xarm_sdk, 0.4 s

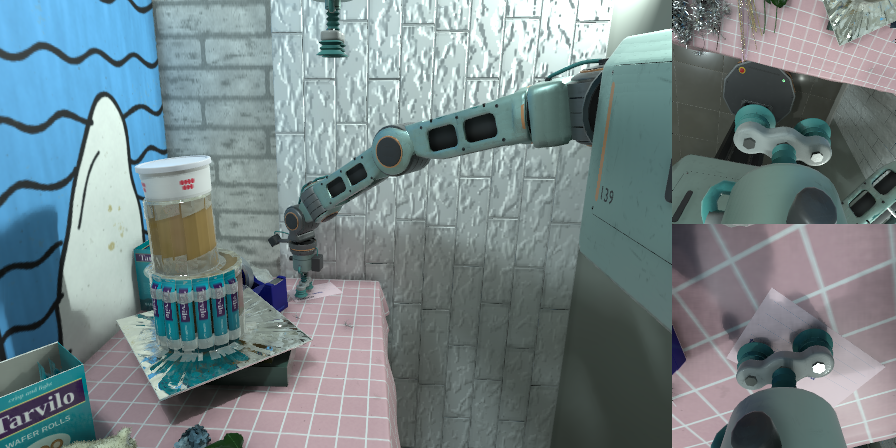R 581 -604 8, 0 0 -100, -16 -99 0, 40. L 451 -83 541, 0 0 -100, 0 -100 0, 40. Camera 390 513 514, 9 -95 -28, -100 -10 0
right.set_servo_cartesian([581.5, -604.5, 7.5, 179.8, 0.1, -9.3])
right.set_gripper_position(850)
left.set_servo_cartesian([451.4, -83.5, 541.0, -180.0, 0.0, 0.0])
left.set_gripper_position(850)

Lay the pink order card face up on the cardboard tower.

right.set_servo_cartesian([581.2, -604.3, -3.3, 179.8, -0.1, -9.2])
left.set_servo_cartesian([451.1, -83.2, 541.1, -180.0, 0.0, 0.0])
